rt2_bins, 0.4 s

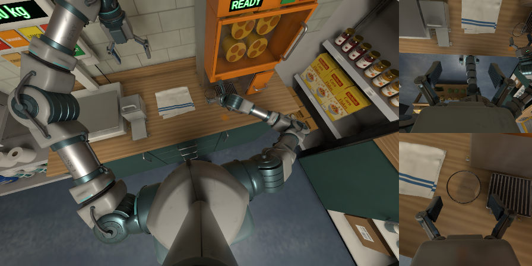R 530 -247 99, 72 19 -66, 26 -97 0, 96. L 529 97 447, 0 0 -100, 0 -100 0, 96. Base. Head -16 69. Camera 51 -18 808, 35 -10 -93, -27 -96 0

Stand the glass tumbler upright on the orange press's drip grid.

0 153 135 99 130 120 128 0 128 128 128 128 128 128 0 128 128 128 128 128
